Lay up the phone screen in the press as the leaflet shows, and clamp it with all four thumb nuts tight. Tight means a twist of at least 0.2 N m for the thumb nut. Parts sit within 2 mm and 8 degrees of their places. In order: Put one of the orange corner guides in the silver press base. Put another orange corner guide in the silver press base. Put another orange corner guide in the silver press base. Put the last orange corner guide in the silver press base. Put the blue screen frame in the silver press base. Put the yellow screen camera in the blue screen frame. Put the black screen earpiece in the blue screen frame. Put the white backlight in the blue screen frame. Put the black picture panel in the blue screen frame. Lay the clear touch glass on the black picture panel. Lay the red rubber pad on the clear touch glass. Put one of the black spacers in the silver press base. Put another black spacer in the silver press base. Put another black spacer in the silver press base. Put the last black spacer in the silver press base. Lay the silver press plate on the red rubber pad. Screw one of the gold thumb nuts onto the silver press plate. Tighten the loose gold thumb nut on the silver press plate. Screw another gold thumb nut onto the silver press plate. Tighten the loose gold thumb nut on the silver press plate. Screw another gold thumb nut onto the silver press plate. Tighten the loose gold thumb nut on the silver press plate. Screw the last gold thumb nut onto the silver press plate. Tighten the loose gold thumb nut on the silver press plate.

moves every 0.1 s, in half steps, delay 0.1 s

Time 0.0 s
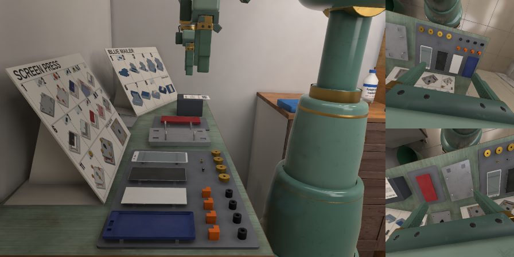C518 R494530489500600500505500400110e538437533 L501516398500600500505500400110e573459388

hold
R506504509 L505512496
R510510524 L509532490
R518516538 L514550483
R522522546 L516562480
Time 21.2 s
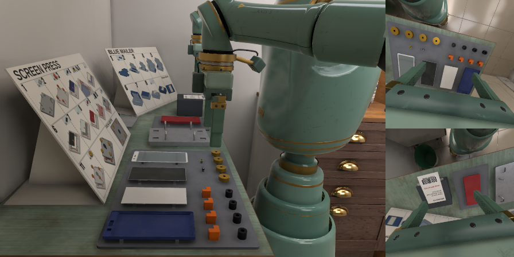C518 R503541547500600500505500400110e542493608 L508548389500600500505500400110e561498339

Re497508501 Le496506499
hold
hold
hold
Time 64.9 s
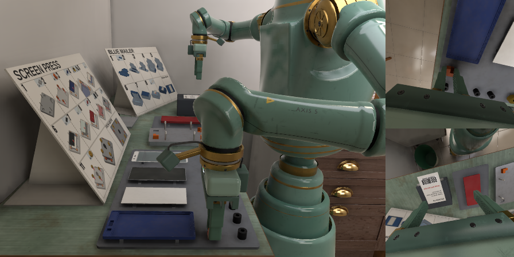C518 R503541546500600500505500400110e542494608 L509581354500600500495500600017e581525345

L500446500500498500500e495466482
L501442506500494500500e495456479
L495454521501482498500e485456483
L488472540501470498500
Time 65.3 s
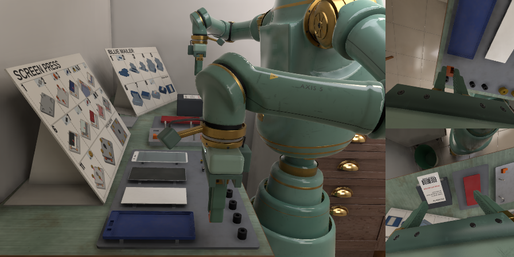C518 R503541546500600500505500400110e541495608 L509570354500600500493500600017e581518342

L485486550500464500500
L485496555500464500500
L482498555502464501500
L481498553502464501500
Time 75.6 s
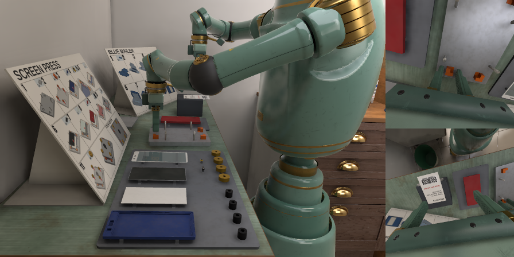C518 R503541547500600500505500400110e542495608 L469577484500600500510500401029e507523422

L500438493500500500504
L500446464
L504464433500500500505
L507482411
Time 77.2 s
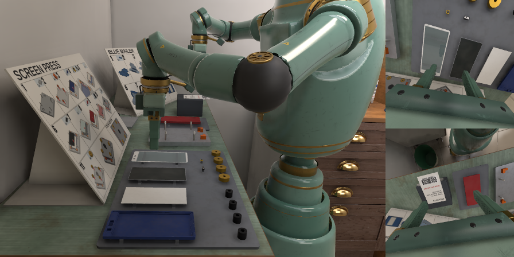C518 R503541546500600500505500400110e542494608 L476566415500600500508500400067e524517364

L509502397500502500504
L511502401e552492458
L513500402498500499505e552492463
L513500402498500499500
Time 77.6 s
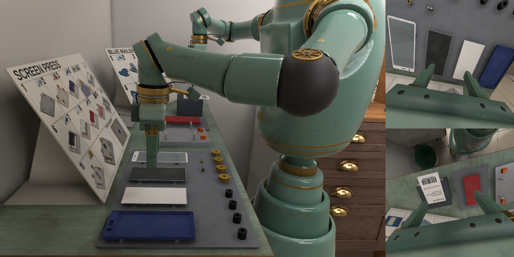C518 R503541546500600500505500400110e542495608 L478566393500600500507500400076e536515353

L512500404500502500505
L511500406
L509502405500500500504
L508508409
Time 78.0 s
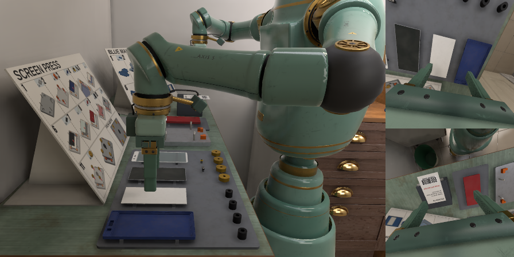C518 R503541546500600500505500400110e542495608 L480566372500600500506500400085e547511346

L509516422
L509528448
L506538477497502501500
L503532495
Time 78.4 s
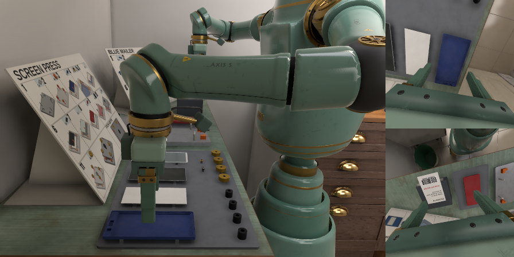C518 R503541546500600500505500400110e542495608 L482571358500600500505500400085e552510343

L502520501
hold
L501502503
hold
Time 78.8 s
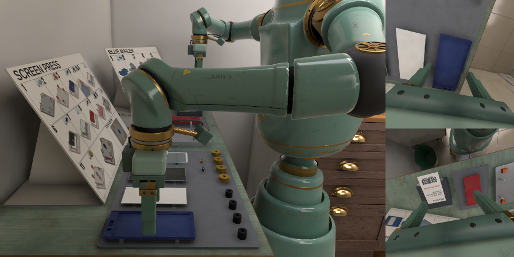C518 R503541546500600500505500400110e541495608 L482575358500600500505500400085e553511344

hold
L502504501
L502512501500498500503
L499518502
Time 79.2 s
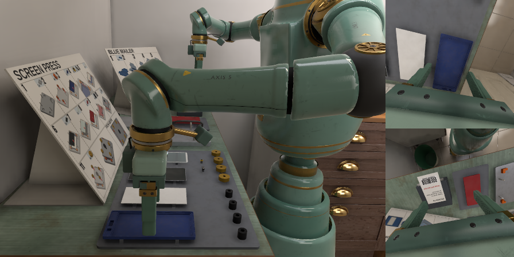C518 R503541546500600500505500400110e541495608 L482576358500600499505500400085e553512344

L499522502500500500494
L500518500
L500510500
L498504499
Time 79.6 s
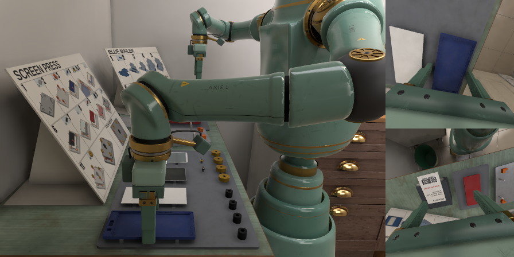C518 R503541546500600500505500400110e541495608 L482580358500600500505500400082e552514345

hold
hold
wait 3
L502498501500500500497
hold
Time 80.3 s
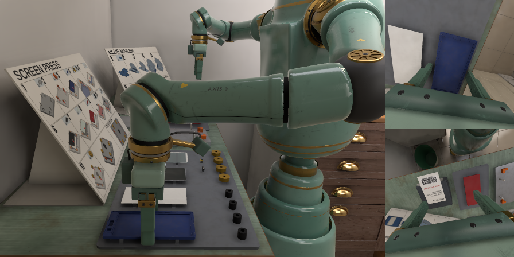C518 R503541546500600500505500400110e541495608 L482581358500600500505500400082e552514345

L500498500500500500497
hold
L500500500500500500497
hold
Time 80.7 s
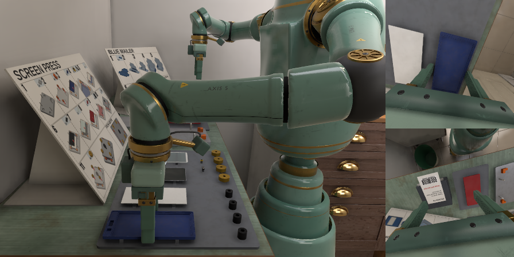C518 R503541546500600500505500400110e541495608 L482580358500600500505500400073e552514345

L502500501500500500497
hold
L501500498500500500497
hold
hold
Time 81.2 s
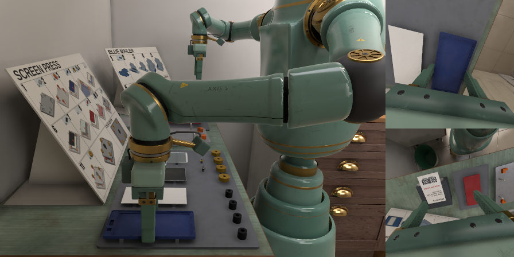C518 R503541547500600500505500400110e541495608 L482581358500600499505499400072e552514345

hold
L503484499
L504468501
L502454501
L498450503
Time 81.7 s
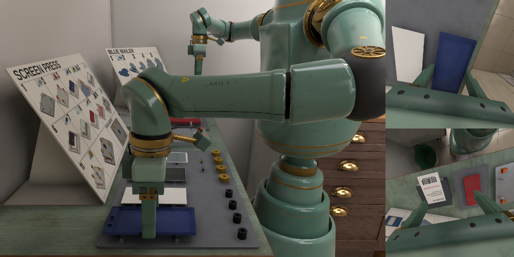C518 R503541546500600500505500400110e541495608 L482577358500600499505499400071e552512344

L498452521
L500460543
L505476568500498500500
L507492587
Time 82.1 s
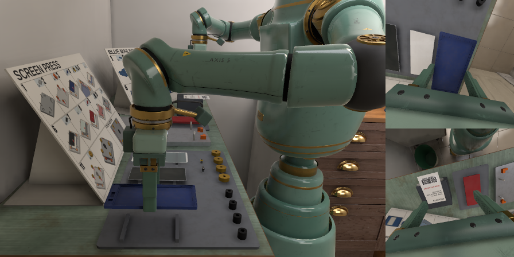C518 R503541546500600500505500400110e541495608 L482567363500600499505499400071e551509343

L504498594
L502498593
L503498592501498498500
L506496591
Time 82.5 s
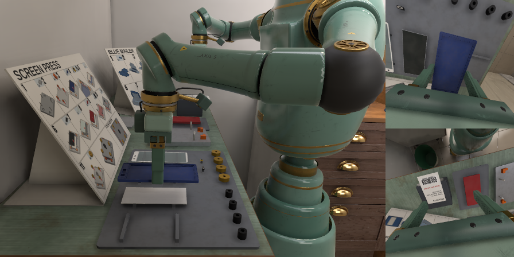C518 R503541546500600500505500400110e541495608 L483566382500600499506499400071e546512347

L506494591
L505492593
L506494591
L507498589502498501500
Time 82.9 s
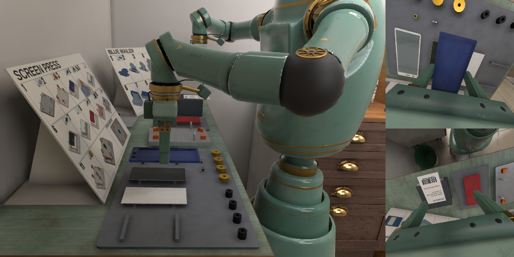C518 R503541546500600500505500400110e541495608 L484565402500600499507499400071e536514353

L508500592e454518546
L508500595e450518553
L507500594e450512556
L503500592e453508560
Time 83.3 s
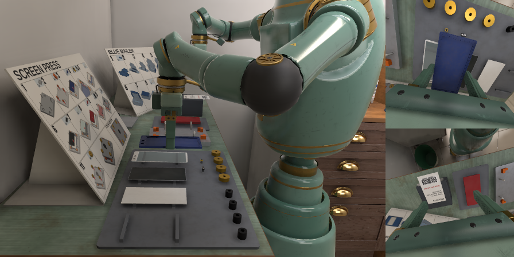C518 R503541546500600500505500400110e541495608 L486565422500600500508500400071e526518363

L506502588500498500500e456508562
L508502588e459508564
L507500587e461504565
L506498588e464502567
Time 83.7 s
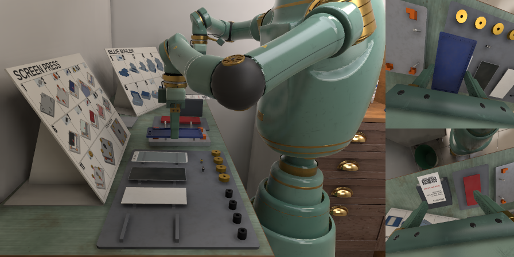C518 R503541546500600500505500400110e541495608 L487566442500600499509499400071e516519377

L507496589e466500571
L508494588502498501500e471500575
L506494591
L503498589
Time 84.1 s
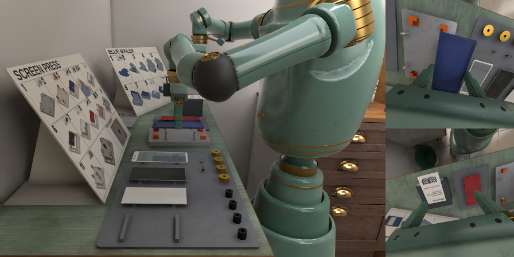C518 R503541546500600500505500400110e541495608 L488565462500600499510499400071e508519393

L501514570
L500530543
L501536520
L501534506e514530507
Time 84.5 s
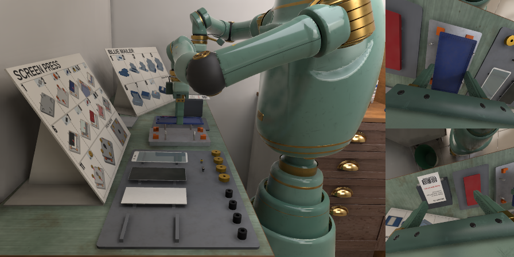C518 R503541547500600500505500400110e541495608 L488568477500600499510499401071e506520407

L501524498e512526501
L501516498
L501508498
hold
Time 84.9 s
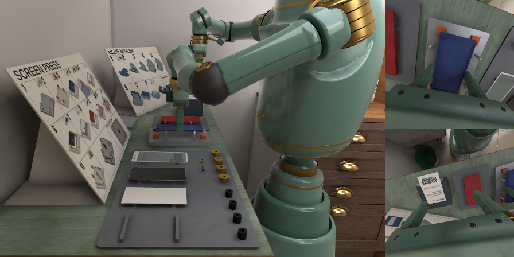C518 R503541547500600500505500400110e541495608 L489574478500600500510500401071e508525408

hold
L501502498
L499506497
L501508496500498500500
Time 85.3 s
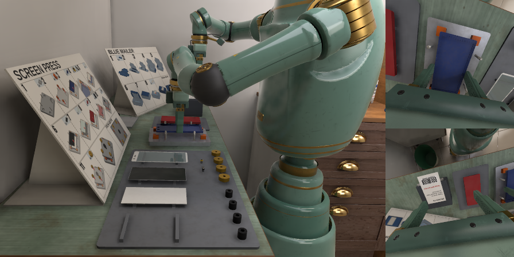C518 R503541547500600500505500400110e541495608 L489575477500600500510500401071e508526408

L501506496
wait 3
L502500501
hold
L502502501
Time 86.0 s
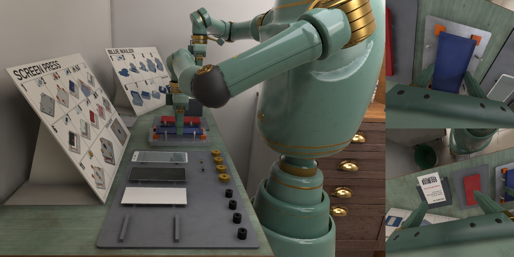C518 R503541546500600500505500400110e541495608 L488576477500600500511500401071e509527407

L502502501
hold
L502502501
hold
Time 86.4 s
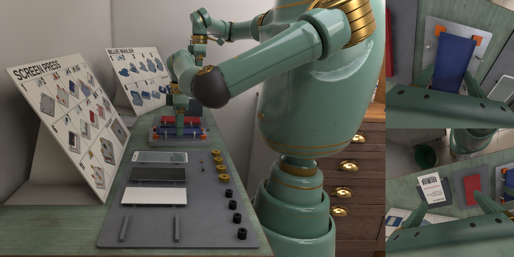C518 R503541546500600500505500400110e541495608 L489577477500600500511500401071e509527408

L500502500
hold
hold
hold
